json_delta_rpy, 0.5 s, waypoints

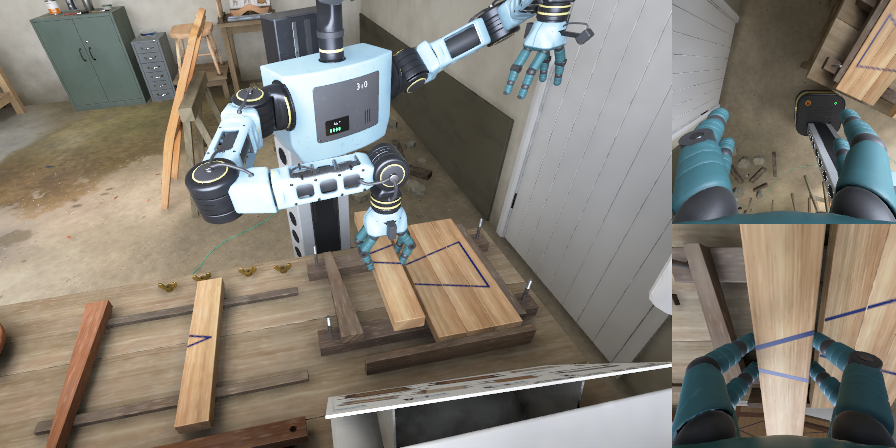R 432 -132 120, 0 0 -100, 39 92 0, 51, tips 19 -33 130, 19 34 131, -19 34 131, -19 -34 131. L 390 338 371, 0 0 -100, 0 -100 0, 112, tips 19 66 131, 19 -66 131, -19 -66 131, -19 66 131. Base. Camera 880 -508 676, -68 40 -62, 54 84 -6

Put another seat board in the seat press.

{"right": {"position": {"x": 5.2, "y": 1.2, "z": -57.5}, "rotation": {"roll": 0.1, "pitch": 0.0, "yaw": 0.0}, "grip": 0.32, "thumb": {"thumb_x": 0.0, "thumb_y": 28.6, "thumb_z": -8.8}, "index": {"index_x": 0.0, "index_y": -43.6, "index_z": -18.7}, "middle": {"middle_x": 0.0, "middle_y": -43.6, "middle_z": -18.7}, "ring": {"ring_x": 0.0, "ring_y": 43.2, "ring_z": -17.9}}, "left": {"position": {"x": -0.2, "y": -0.1, "z": 0.1}, "rotation": {"roll": 0.0, "pitch": -0.1, "yaw": 0.0}}}
